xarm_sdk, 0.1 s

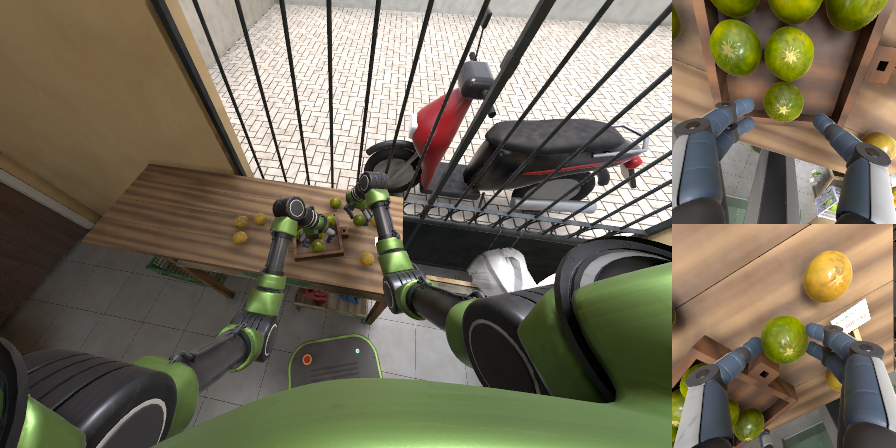R 601 -181 67, -11 -13 -98, -64 -75 17, 46, tips 0 -32 145, 12 31 147, -12 31 146. L 512 0 82, 0 0 -100, -1 -100 0, 65, tips 0 41 145, 12 -41 147, -12 -41 146. Base. Camera 103 -11 845, 53 -8 -85, -15 -99 0
right.set_servo_cartesian([601.0, -181.2, 67.1, 170.0, 0.1, -40.8])
right.set_gripper_position(312)
right.move_thumb(0.0, -32.1, 145.2)
right.move_index(11.5, 31.3, 146.6)
right.move_middle(-11.5, 31.2, 146.3)
left.set_servo_cartesian([512.1, -0.4, 81.8, -179.9, 0.1, -0.4])
left.set_gripper_position(436)
left.move_thumb(0.0, 41.2, 145.1)
left.move_index(11.5, -40.6, 146.7)
left.move_middle(-11.5, -40.5, 146.3)
base.move(0.0, 0.0, 0.0)

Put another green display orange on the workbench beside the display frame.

right.set_servo_cartesian([601.1, -180.3, 58.3, 170.0, 0.1, -40.8])
right.set_gripper_position(213)
right.move_thumb(0.0, -24.1, 143.9)
right.move_index(11.5, 23.9, 145.5)
right.move_middle(-11.5, 26.1, 145.3)
left.set_servo_cartesian([512.5, -0.6, 69.2, -179.9, 0.1, -0.4])
left.set_gripper_position(440)
left.move_thumb(0.0, 41.5, 145.1)
left.move_index(11.5, -41.1, 146.7)
left.move_middle(-11.5, -40.9, 146.3)
base.move(0.0, -0.1, 0.0)
